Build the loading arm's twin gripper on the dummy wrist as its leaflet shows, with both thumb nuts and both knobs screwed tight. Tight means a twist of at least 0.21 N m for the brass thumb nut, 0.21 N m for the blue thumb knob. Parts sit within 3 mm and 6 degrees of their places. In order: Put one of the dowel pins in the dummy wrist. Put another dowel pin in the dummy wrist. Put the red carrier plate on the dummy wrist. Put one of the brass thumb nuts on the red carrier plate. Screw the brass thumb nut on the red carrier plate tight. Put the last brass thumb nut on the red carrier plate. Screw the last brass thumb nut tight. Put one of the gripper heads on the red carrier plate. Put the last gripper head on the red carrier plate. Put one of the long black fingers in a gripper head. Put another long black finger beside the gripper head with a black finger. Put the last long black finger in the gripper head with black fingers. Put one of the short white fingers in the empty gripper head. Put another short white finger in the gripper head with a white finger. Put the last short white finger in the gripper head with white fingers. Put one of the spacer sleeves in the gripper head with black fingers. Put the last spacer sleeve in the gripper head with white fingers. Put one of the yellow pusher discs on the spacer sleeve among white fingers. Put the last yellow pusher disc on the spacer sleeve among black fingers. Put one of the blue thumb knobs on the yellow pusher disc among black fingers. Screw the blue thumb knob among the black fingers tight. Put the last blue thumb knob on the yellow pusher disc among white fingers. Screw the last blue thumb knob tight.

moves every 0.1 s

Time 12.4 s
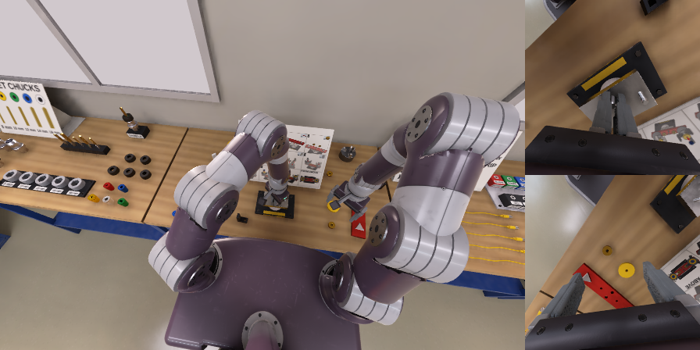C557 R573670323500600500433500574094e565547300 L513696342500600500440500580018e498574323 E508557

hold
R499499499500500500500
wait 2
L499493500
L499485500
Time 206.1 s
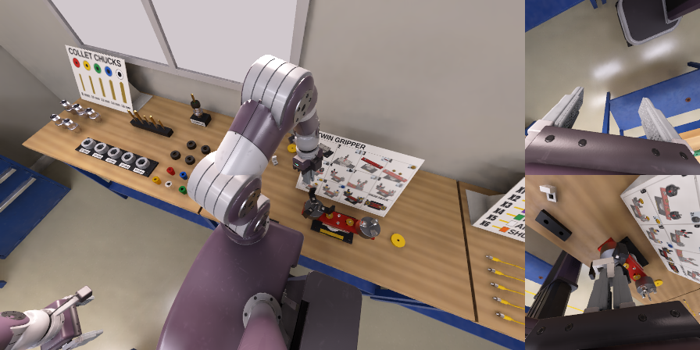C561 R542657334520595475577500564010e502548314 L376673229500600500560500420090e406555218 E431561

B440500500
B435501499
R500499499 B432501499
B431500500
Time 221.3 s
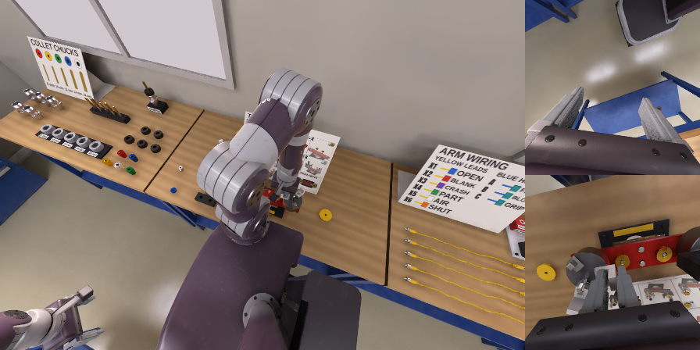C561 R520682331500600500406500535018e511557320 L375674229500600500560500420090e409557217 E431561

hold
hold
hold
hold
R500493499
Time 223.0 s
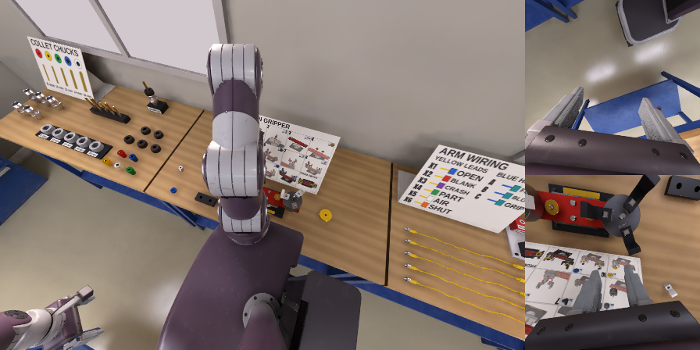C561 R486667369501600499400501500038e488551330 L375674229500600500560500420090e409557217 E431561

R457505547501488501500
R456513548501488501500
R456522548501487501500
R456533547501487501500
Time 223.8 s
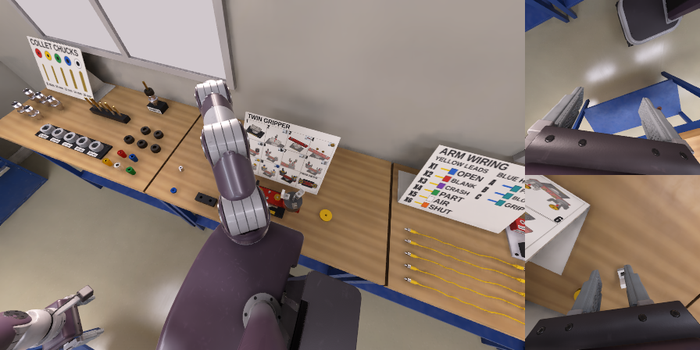C561 R449694409501600498407500464038e467588358 L375674229500600500560500420090e409557217 E431561

R473535529502492501500
R484524517502495501500
R492515507
R498506501
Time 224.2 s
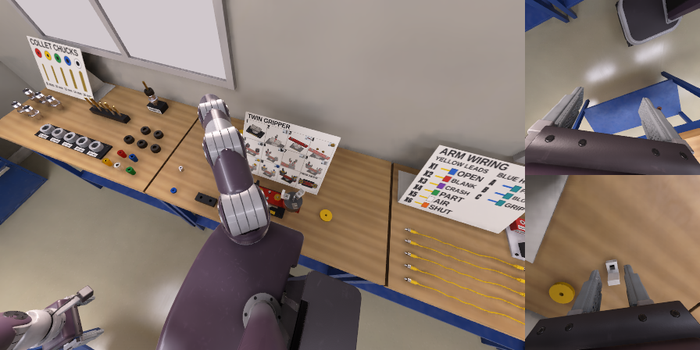C561 R443703416501600499409500459038e463606362 L376674229500600500560500420090e409557217 E431561

R500502499
Re500495502
hold
hold
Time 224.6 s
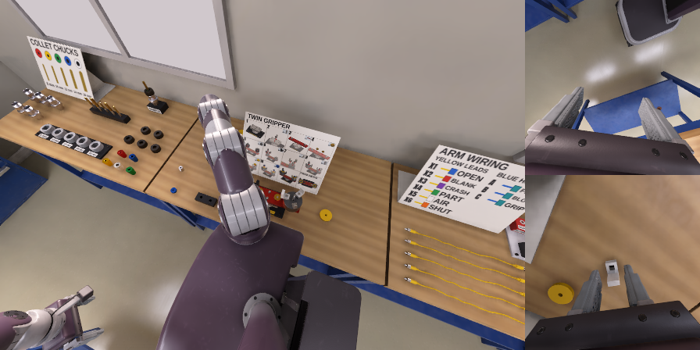C561 R443703416500600500409500459038e462606363 L375674229500600500560500420090e409557217 E431561

R501501500
R501505501
R501512501
R501518500
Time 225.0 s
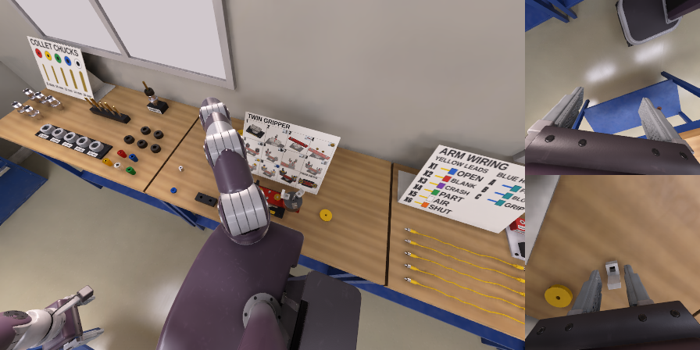C561 R443708417500600499409500459038e462610363 L375674229500600500560500420090e409557217 E431561

R501521499501499500500
R501520499
R501515499
R501508499
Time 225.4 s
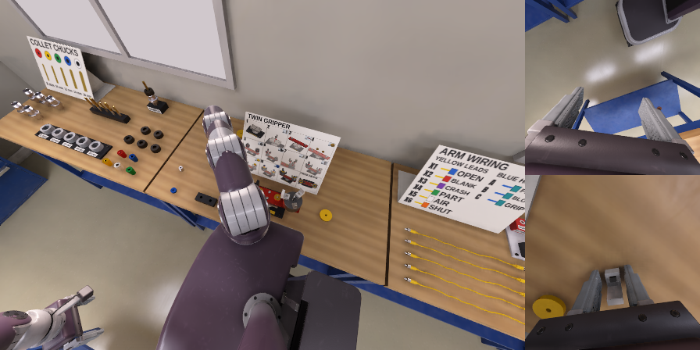C561 R444715417500600500409500458038e463619363 L375674229500600500560500420090e409557217 E431561

hold
hold
hold
hold
R500499499500500501462
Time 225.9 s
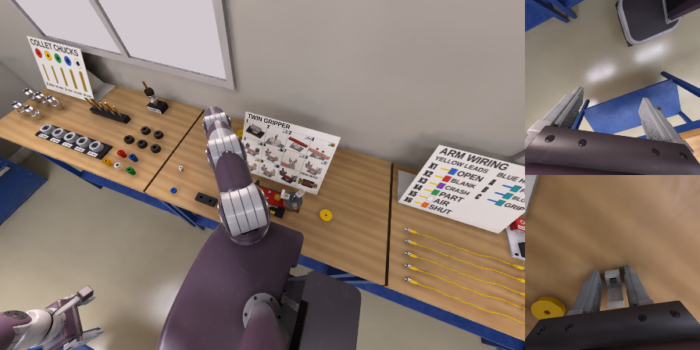C561 R444716417500600500409500458038e463619363 L375674229500600500560500420090e409557217 E431561

hold
hold
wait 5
R501498498
hold
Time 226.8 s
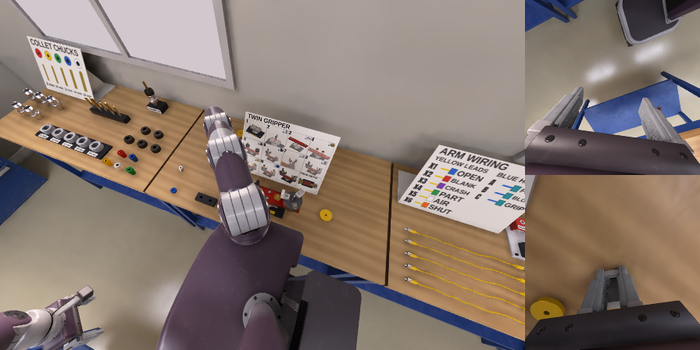C561 R444716417499600500409499458021e463619363 L375674229500600500560500420090e409557217 E431561

hold
hold
R501492498500501500500
R502483496500503500500
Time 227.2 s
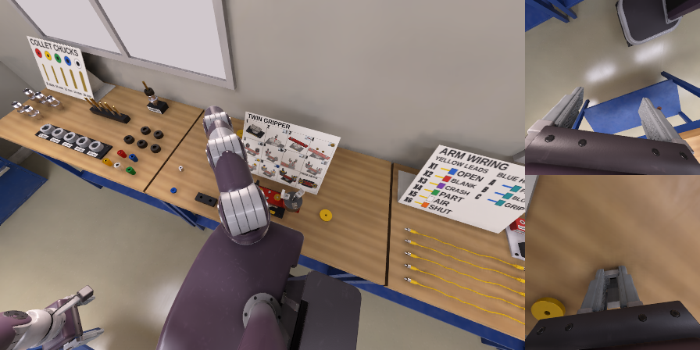C561 R444715417499600500409499458021e463618363 L375674229500600500560500420090e409557217 E431561

R509469489500510500500
R518458479500518500500
R528448468499530500500
R537444459498539499500
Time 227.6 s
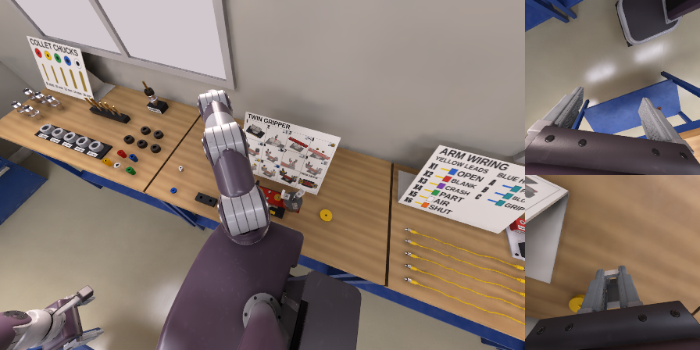C561 R451699409499600502401499484021e466593360 L376674229500600500560500420090e409557217 E431561

R542441455498544499500
R543443454498546500500
R542452453498546500500
R542463453498547500500
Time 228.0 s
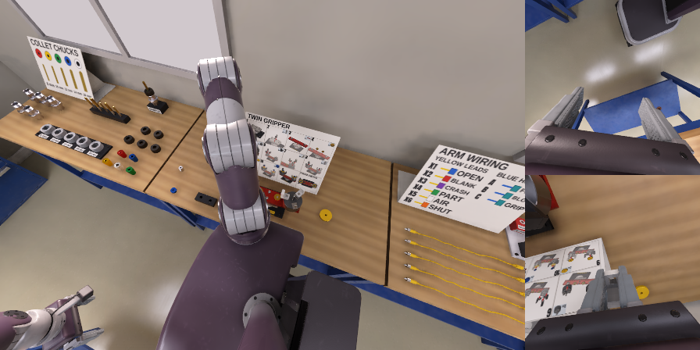C561 R468676390499600502413498549021e477564346 L375674229500600500560500420090e409557217 E431561

R542477453498547500500
R543488453498547499500
R543496453498546499500
R543499452499546500500
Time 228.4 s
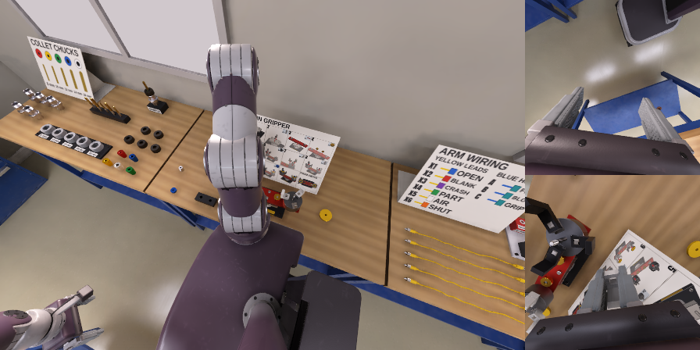C561 R486670371499600501464499593021e487553334 L375674229500600500560500420090e409557217 E431561

R543500452499547500500
R542499452499547499500
R543499452498547499500
R543499453498546499500
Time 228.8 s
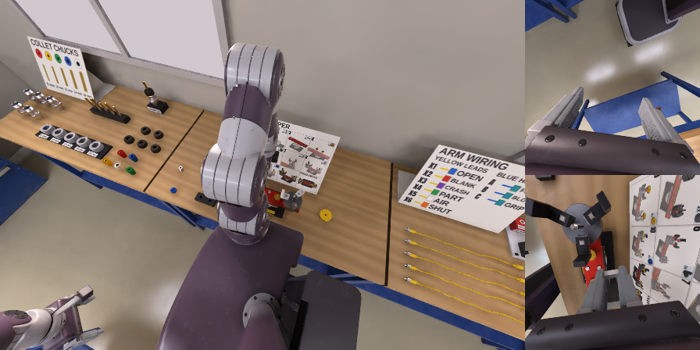C561 R504670351499600501533500594021e498549324 L375674229500600500560500420090e409557217 E431561

R543500454499546499500
R542500454499546499500
R541499455498545499500
R539500457498542499500
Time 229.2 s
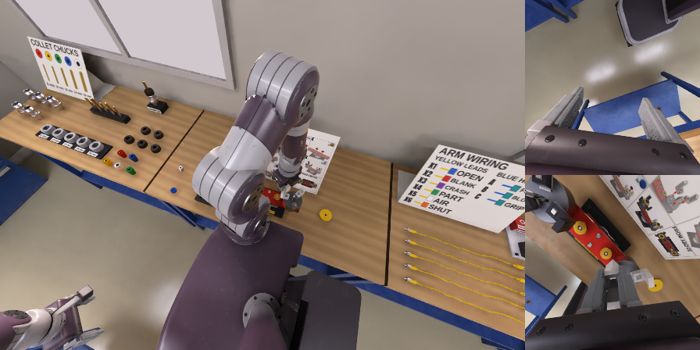C561 R522670332498600501585501553021e508547313 L375674229500600500560500420090e409557217 E431561

R531504465498534499500
R522508475498524499500
R512516486498513499500
R505523494499505499500
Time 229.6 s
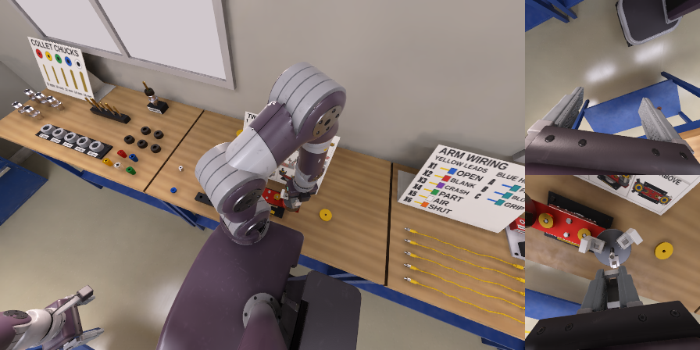C560 R532674321499600500598501518021e516550310 L375674230500600500560500420090e409557218 E431561

R502520499
R501514500
R500507499
hold
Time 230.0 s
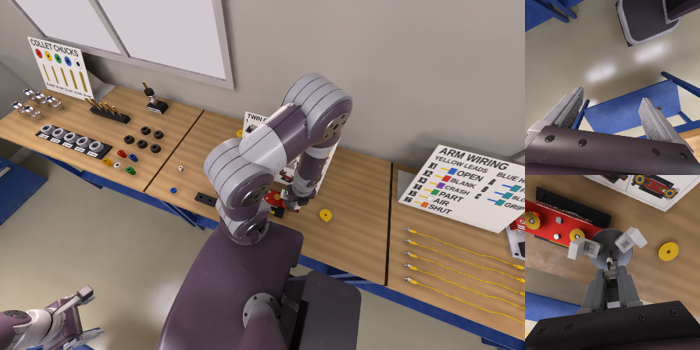C561 R532681321499600500598501517021e521555313 L375674229500600500560500420090e408557217 E431561

hold
hold
hold
hold
R500500501
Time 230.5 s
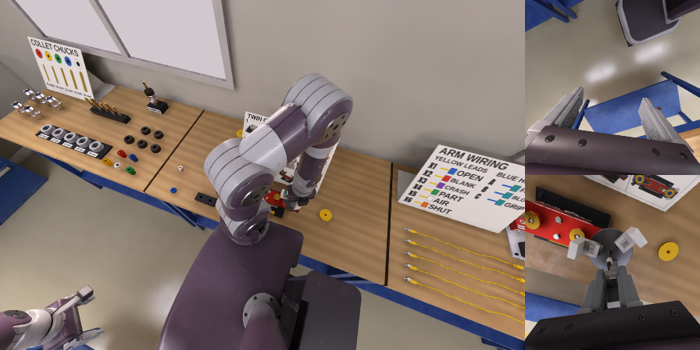C561 R532681321500600500598500517021e521555313 L375674229500600500560500420090e409557217 E431561

hold
hold
hold
R500501500
R500503500
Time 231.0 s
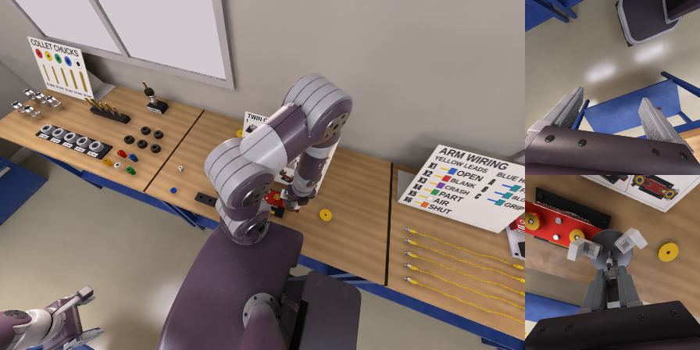C561 R532681321500600500598500517021e521555313 L375674229500600500560500420090e409557218 E431561

R500504499
R500503499
R500503499
R500503499e498504498
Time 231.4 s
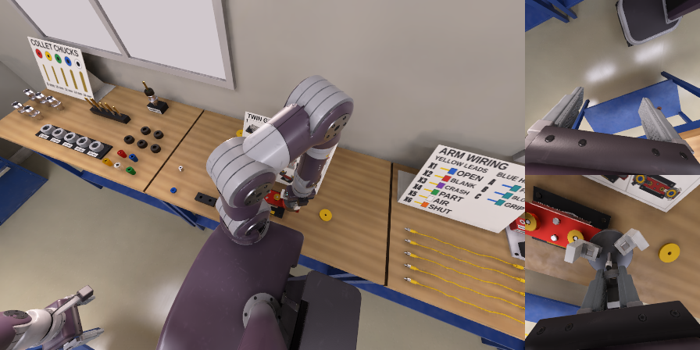C561 R532683321500600500598500517021e522557314 L375674229500600500560500420090e409557217 E431561

R500503499e497505497 Le502502499
R500504500
R500505500
R500506500
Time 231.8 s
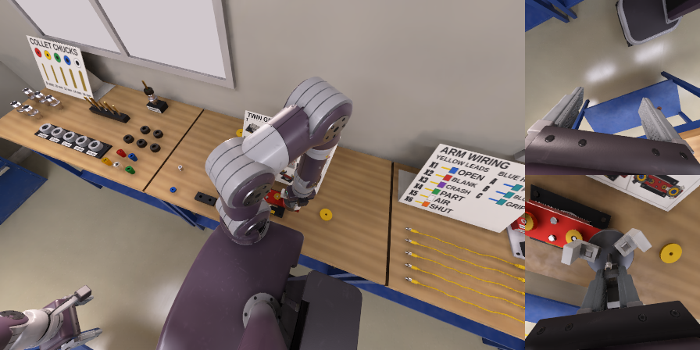C561 R532683321500600500598500517021e522557314 L375673229500600500560500420090e409556217 E431561

R500505500
R500503500
R500502500
R500502500
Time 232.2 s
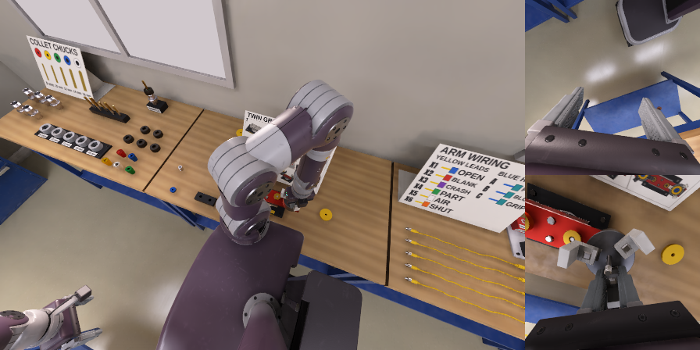C561 R532685321499600500598501517021e523559315 L375673229500600500560500420090e409556217 E431561

hold
hold
R500502500500500500515
R500501500500500500508
R500500500
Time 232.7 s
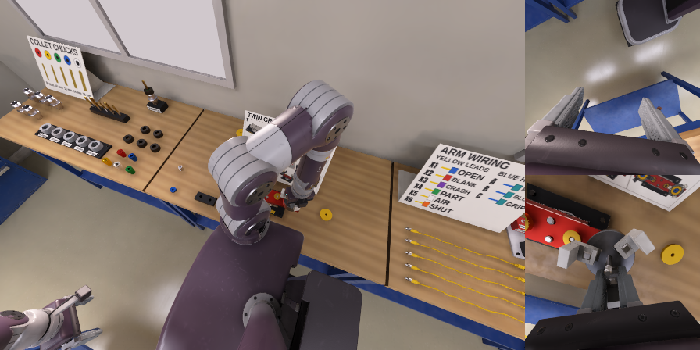C561 R532685321500600500598500517021e523559315 L375673229500600500560500420090e409556217 E431561

hold
hold
hold
hold
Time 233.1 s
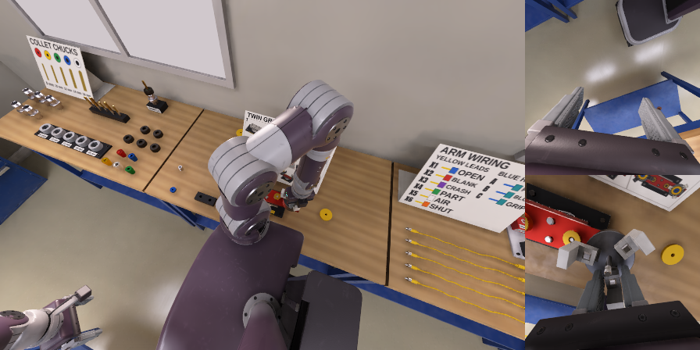C561 R532685321500600500598500517029e523559315 L375673229500600500560500420090e409556217 E431561

hold
R500493499
R500485499
R500474500
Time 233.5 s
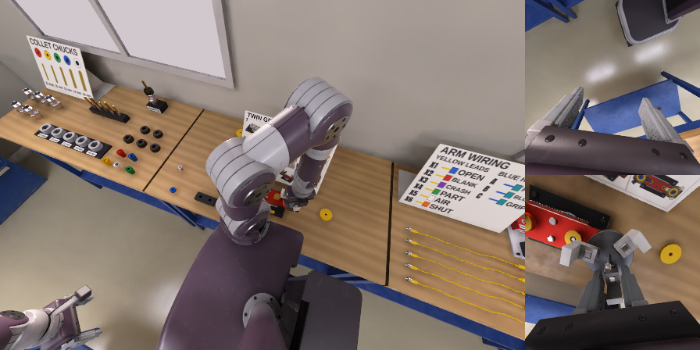C561 R532682321500600500598500517029e521557313 L375673229500600500560500420090e409556217 E431561

R498466500500500500505e475474484
R492469502500497500500e475476487
R484478506500493501500e482481497 Le499499501
R469488513500487501500
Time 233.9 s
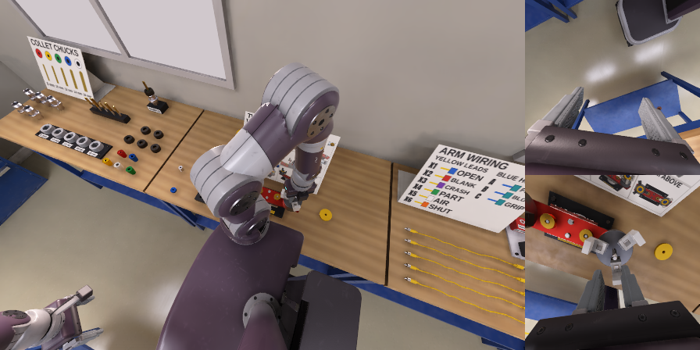C560 R529671323500600500598500522029e512548309 L375674230500600500560500420090e409557218 E431561

R457496519500481500500
R447500522500477501500
R440499525500475501500
R437499526500474501500
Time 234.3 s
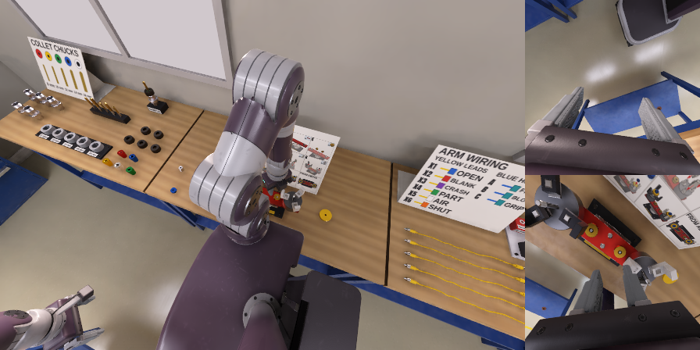C561 R508671332501600500586499551034e499546315 L375674229500600500560500420090e409557217 E431561

R437499525500473502500
R438499525501473502500
R437499526501473502500
R437499524500474502500
